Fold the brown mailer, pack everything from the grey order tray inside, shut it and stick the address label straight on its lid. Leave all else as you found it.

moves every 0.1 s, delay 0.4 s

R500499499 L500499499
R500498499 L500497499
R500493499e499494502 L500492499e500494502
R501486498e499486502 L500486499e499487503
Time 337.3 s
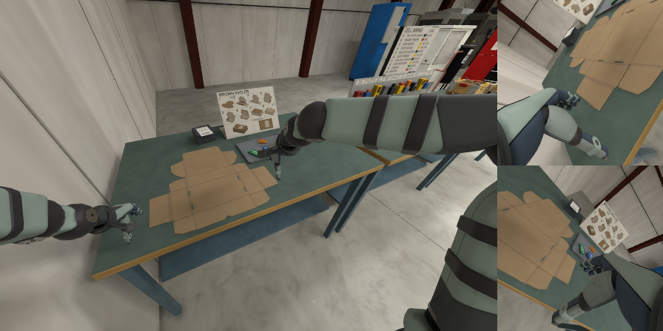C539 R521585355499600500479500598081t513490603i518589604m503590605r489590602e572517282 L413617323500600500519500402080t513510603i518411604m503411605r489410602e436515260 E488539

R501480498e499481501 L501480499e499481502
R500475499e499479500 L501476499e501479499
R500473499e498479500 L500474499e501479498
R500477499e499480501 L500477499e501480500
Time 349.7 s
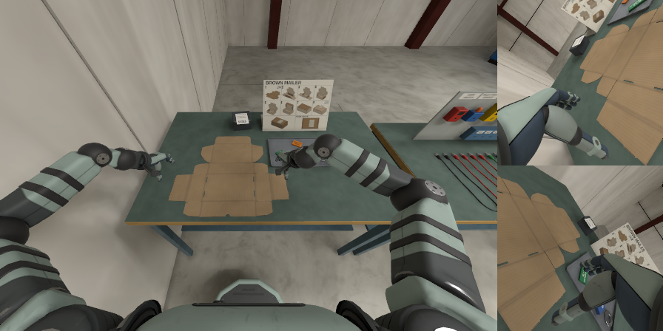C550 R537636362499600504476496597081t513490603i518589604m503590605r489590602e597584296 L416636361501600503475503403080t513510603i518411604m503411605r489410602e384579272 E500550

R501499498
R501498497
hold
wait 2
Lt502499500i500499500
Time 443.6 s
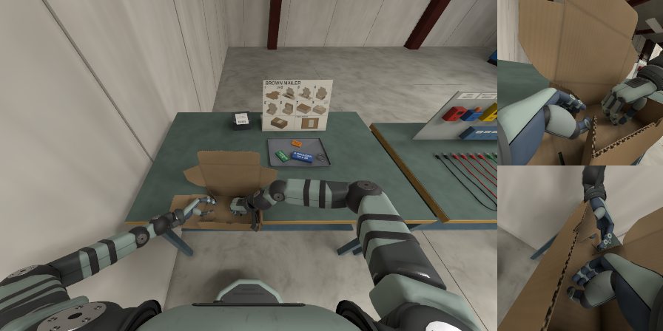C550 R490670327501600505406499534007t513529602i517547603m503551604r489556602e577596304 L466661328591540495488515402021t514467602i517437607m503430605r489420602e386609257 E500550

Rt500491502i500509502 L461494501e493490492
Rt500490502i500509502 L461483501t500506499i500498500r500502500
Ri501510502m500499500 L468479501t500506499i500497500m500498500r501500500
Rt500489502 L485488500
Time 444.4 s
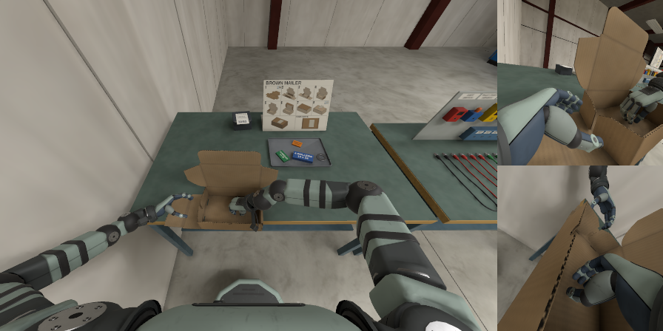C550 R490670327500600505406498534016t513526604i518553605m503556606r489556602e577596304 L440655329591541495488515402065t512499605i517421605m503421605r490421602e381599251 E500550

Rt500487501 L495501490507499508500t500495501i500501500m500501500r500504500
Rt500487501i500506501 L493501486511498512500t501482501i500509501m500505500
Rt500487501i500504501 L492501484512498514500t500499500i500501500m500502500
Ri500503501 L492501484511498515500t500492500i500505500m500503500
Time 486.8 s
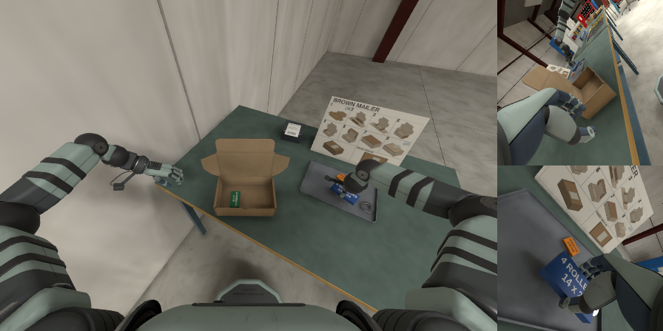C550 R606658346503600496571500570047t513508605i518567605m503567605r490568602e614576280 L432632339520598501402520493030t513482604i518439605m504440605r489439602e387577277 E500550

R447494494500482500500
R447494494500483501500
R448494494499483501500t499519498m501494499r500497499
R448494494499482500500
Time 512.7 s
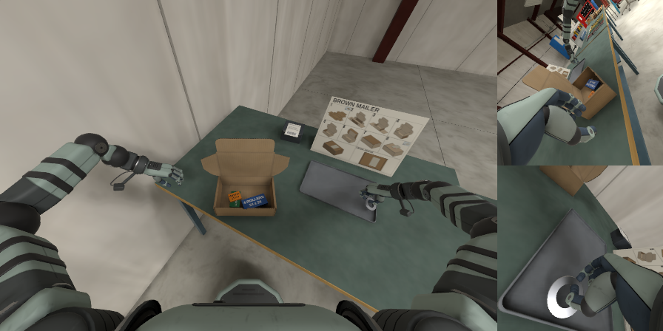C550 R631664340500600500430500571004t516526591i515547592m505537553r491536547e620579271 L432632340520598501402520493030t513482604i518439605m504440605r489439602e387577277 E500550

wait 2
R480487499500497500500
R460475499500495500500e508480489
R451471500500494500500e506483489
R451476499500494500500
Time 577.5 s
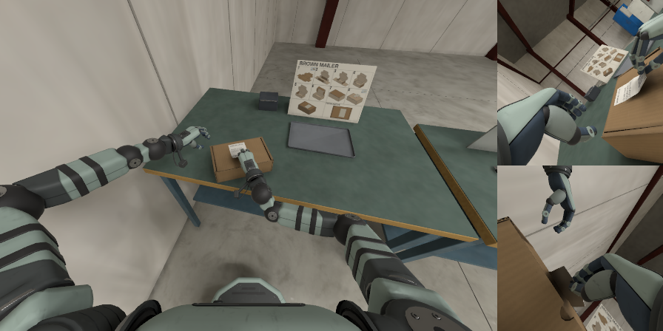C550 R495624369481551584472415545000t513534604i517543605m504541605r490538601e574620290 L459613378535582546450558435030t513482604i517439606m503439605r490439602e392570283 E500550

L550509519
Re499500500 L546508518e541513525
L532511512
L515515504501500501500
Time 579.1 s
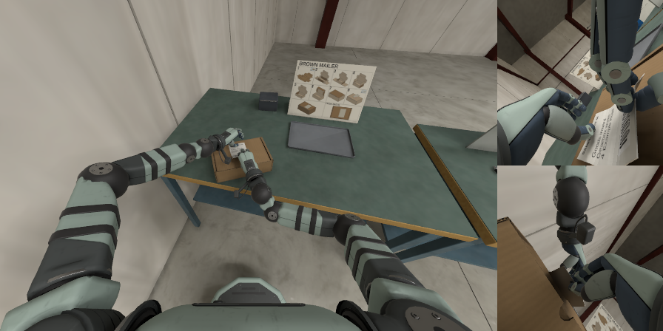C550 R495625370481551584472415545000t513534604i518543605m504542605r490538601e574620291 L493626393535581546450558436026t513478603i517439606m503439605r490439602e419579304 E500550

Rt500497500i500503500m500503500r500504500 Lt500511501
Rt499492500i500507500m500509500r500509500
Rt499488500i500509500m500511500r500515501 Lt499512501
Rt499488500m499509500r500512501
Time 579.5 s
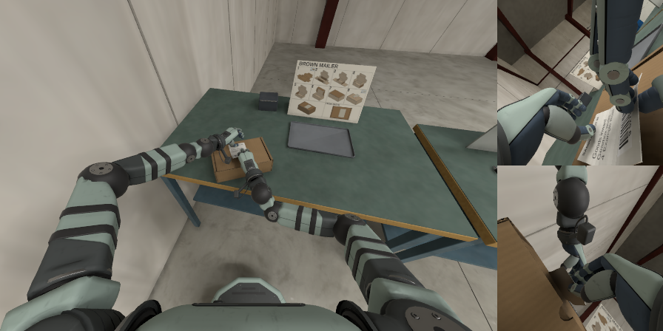C550 R495624370481551584472415545000t513533604i517545605m504543605r490539601e574620291 L493625393535581546450558436027t513479604i517439606m503439605r490439602e419579304 E500550

Rt498490500r500508501 Lt499512501
Lt499513501
hold
Rt498501500 Lt499513501
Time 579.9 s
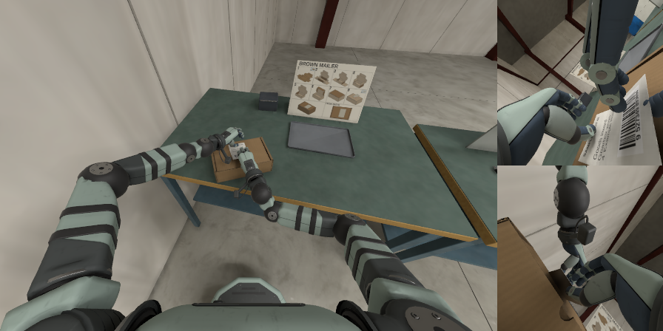C550 R495625370481551584472415545017t514523604i517553605m504553605r490552602e574620290 L493625393535581546450558436028t513480604i517439606m503439605r490439602e420579304 E500550

Rt500505500 Lt499514501
Rt500506500
Rt501505500
Lt500514501
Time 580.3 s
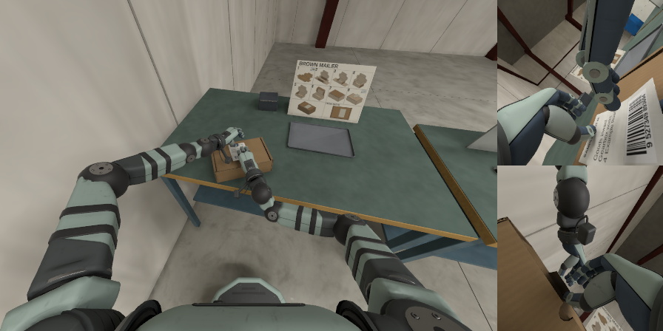C550 R495624370481551584472415545025t512517604i517554605m503555605r490555602e574620291 L493625393535581546450558436028t513480604i517439606m503439605r490439602e419579304 E500550

hold
Lt500515501
R500500500
hold
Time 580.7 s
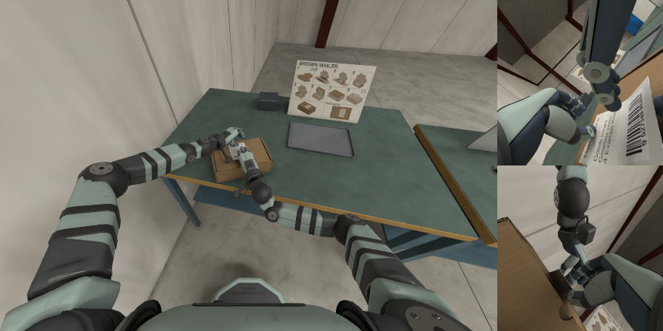C550 R495624370481551584472415545019t512523604i517554605m503555605r490555602e574620291 L493625393535581546450558436029t512481604i517439606m503439605r490439602e419579304 E500550

hold
Lt500515501
hold
R501497495
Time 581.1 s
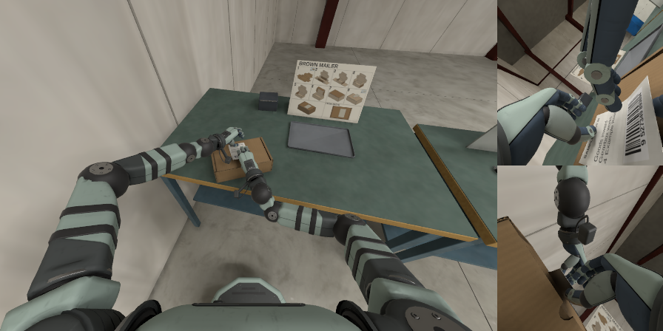C550 R495625370481551584472415545018t513524604i517554605m503555605r490555602e574620291 L493625393535581546450558436029t513481604i517439606m503439605r490439602e419579304 E500550

R503494487 Lt500516500
R506494479e509505493
R507495473e510507490
R514492475499499502500e519501490
R527486484498496505500e536489490
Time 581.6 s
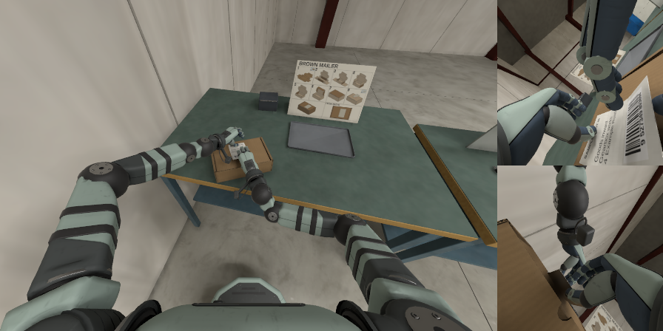C550 R495624368481551584472415545018t513524604i517554605m503555605r490555602e574620290 L493625393535581546450558436029t513481605i517439606m503439605r490439602e419579304 E500550

R537482490497494508500e549479488
R542478493497493510500e554471485 Lt499516501
R533483496497494508500e541475486 L500503494
R515492498 L501495489
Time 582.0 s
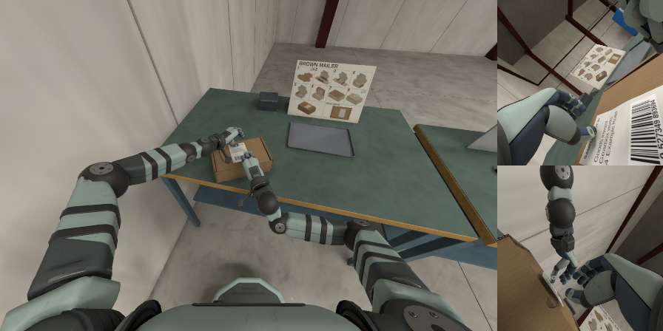C550 R500620358479552583473415546018t513524604i517554605m503555605r490555602e580622287 L493625394536581546450559436030t513482604i517439606m503439605r490439602e420579304 E500550

R502498499500499501500 L502494483499500500500
R498499499 L503500477t501508500
L504507478t502502500
L503514486t502500500
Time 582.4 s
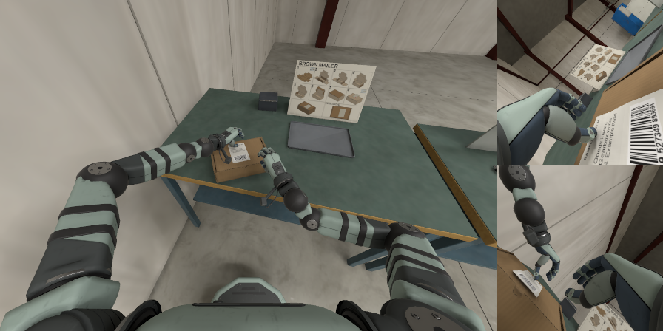C550 R514613355465552578479415547018t513524604i517554605m503555605r490555602e601611280 L493624392535582546450558435036t511488605i517439606m503439605r490439602e417578303 E500550

L502515493t503500500
L502514497t505501500
L503507497
L505496493t507504501e496501498
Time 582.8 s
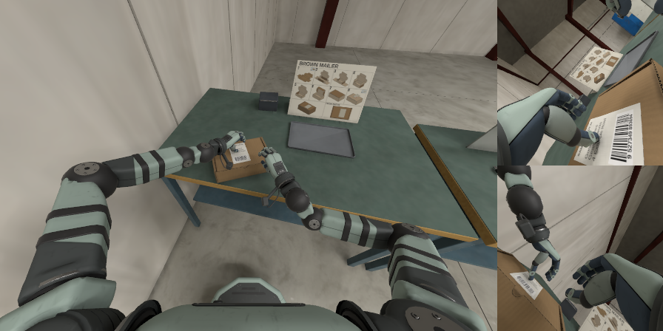C550 R515613355465551578479414547018t513524604i517554605m503555605r490555602e602611280 L495624385535581546450558436037t510489605i517439606m503439605r490439602e415576302 E500550

L506492486e494499497
L507496476t504504501
L505504476t499497500
L502514486t497495499
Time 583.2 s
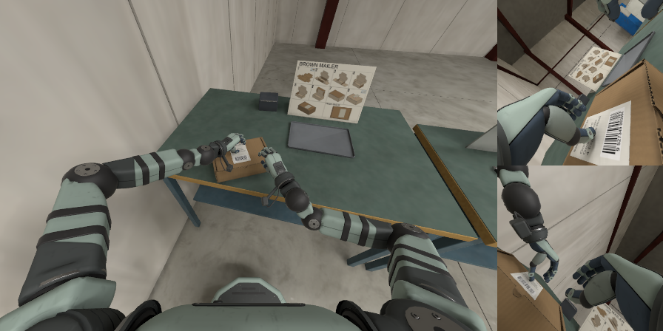C550 R515613356465552578479414547018t513524604i517554605m503555605r490555602e602611280 L495625383535582546450557435031t511482604i517439606m503439605r490439602e415577302 E500550

L501513496
L501511499t498500500
Lt499504501
Lt499507501
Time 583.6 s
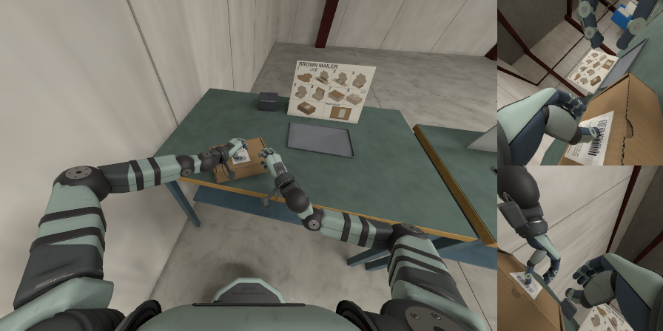C550 R515613355465551578479414547018t513524604i517554605m503555605r490555602e601611280 L498626375535582546450558435032t514484605i517439606m503439605r490439602e411577300 E500550

Lt499509502
Lt499510502
Lt499512502
R506498501500499500500t500495500i500505500m500505500r500505500 L500498501t499513502
R515494502t500492500i500508500m500508500r500508500 L500485501t499514502
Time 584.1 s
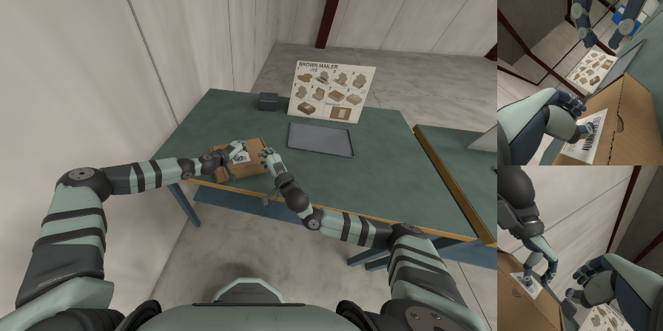C550 R515613356465551578479414547018t513524604i517554605m503555605r490555602e601611280 L498627375536581546450558435023t513475603i517439606m503439605r490439602e411579300 E500550

R522491502500498500500t500489500i500511500m500511500r500510500 L494474495t499517501i500497499m500498500r500498500
R523489500500497500500t500488500i500512500m500511500r500511500 L482468486t500510500i500494499m500494500r500494500
R522489499t500488500i500512500m500512500r500512500 L471470478t501505500i500491500m500491501r500491500e470486478
R521490500500498500500t500488500i500512500m500512500r500512500 L465474474t501504500i500489500m500489500r500489500e465490471
R522490502500497500500t500488500i500511500m500512500r500512500 L461478474t500506500i500488500m500489500r500489500e466491467
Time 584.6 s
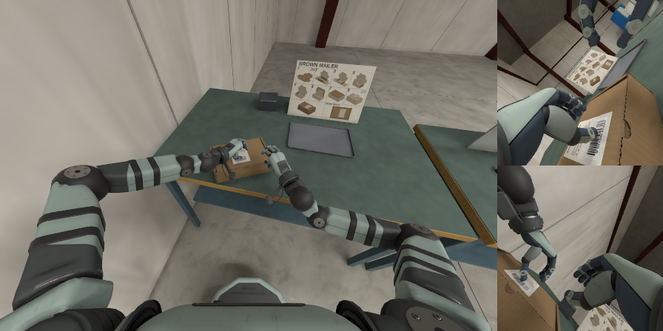C550 R519612356464552578478414547028t513519604i517560605m503560605r490560602e604609278 L498623374535582545450557435034t512486605i517439606m503439605r490439602e411577299 E500550

R523490502t500488500i500511500m500511500r500512500 L459480474t500509500i500488500m500488500r500488500e467492463
R524492502500498500500t500488500i500510500m500511500r500510500 L459483473499500499500t500511500i500489500m500488500r500488500e469497460
R523490502500498500500t500490499i500507500m500510500r500508500 L459482473t500511499i500489499m500488500r500490500e472500458
R518492501500498500500i500506499r500507499 L469487479t500509499i500492499m500490500r500492500
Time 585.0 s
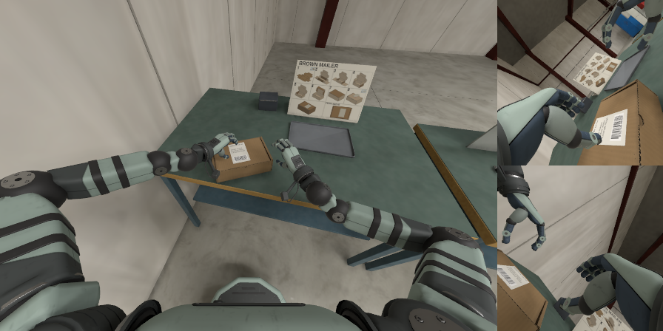C550 R529607357461551576476414546057t513505604i518574605m503574605r490574602e613601274 L484611365535582546450558436053t513494605i517429605m503429605r490428602e398570290 E500550

L485494490i500495499r500494499
R502500500
Rr500501500
hold
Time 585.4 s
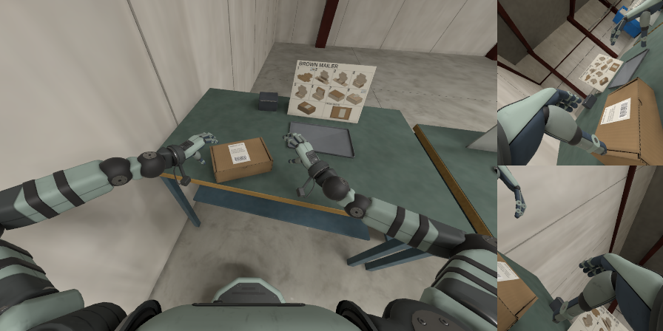C550 R539603358459552575475414545081t512491604i518587605m503588605r490587603e619593268 L466604354535582546451558435080t512507604i518414605m503414606r489415603e384568272 E500550

hold
hold
R499498497 L499498497
hold
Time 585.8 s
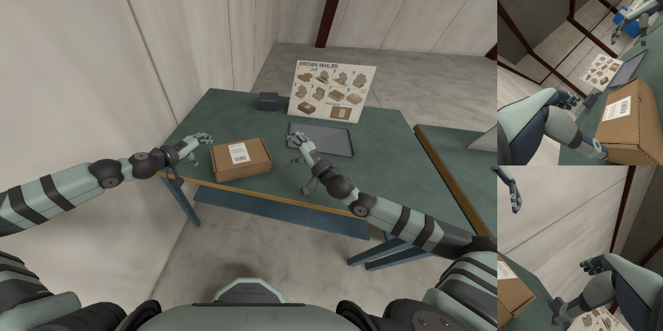C550 R540603358458552574474415545081t512490603i518589604m503589605r490590602e620592266 L465603353535582546450558435080t512510603i518411604m503410606r489410602e382568268 E500550

hold
hold
hold
hold
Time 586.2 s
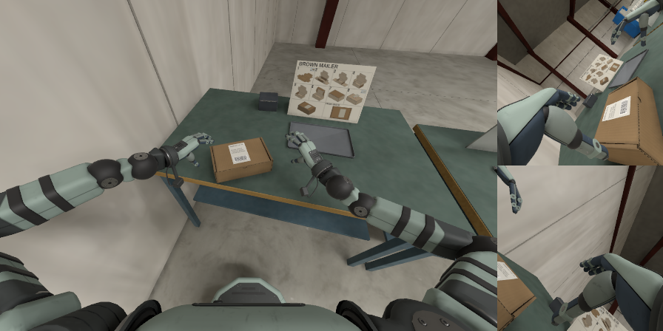C550 R540603358458552575474414545081t512489603i518589604m503589605r490590602e620592266 L464603353535582546450558435080t512511603i518411604m503410606r489410602e382568268 E500550

hold
hold
hold
hold
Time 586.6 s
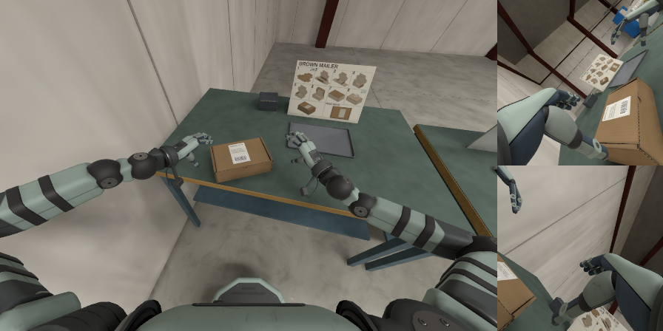C550 R540603358458552575474414545081t512489603i518589604m503589605r490590602e620592266 L464603353535582546450558435080t512511603i518411604m503410606r489410602e382568268 E500550

hold
hold
hold
hold
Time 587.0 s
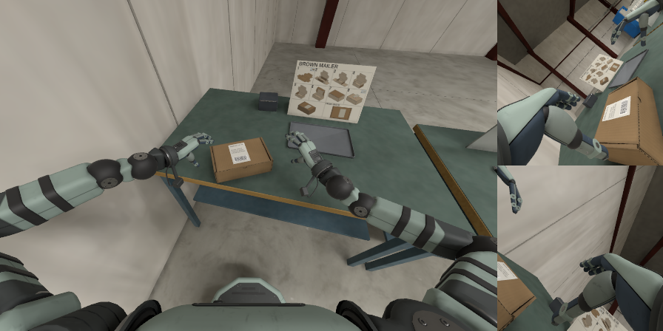C550 R540603358458552575474414545081t512489603i518589604m503589605r490590602e620592266 L464603353535582546450558435080t512511603i518411604m503410606r489410602e382568268 E500550

done
